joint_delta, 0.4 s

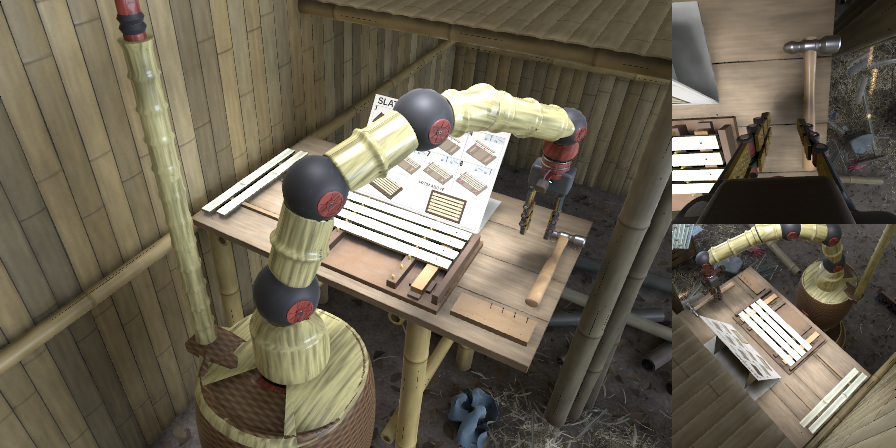R joints 29 18 42 51 0 69 -28, 632 -325 887, -2 1 -100, -2 -100 -1, 42. Torso joints 64. Base. Camera -522 -485 1713, 66 44 -61, 54 -84 -2

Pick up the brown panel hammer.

R508690393349500561493500 B500500500
